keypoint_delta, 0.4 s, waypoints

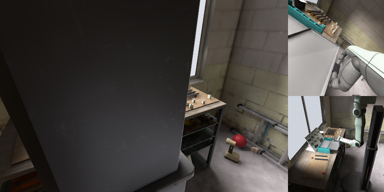R -12 561 735, 2 100 1, 92 -2 38, 16, tips 23 31 129, 23 79 130, 8 54 76, -14 52 68. Base. Camera 633, 0 44 90, 100 1 0

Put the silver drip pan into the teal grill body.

R482508533516500506489501495t500520493i504479489m500499501r500500500
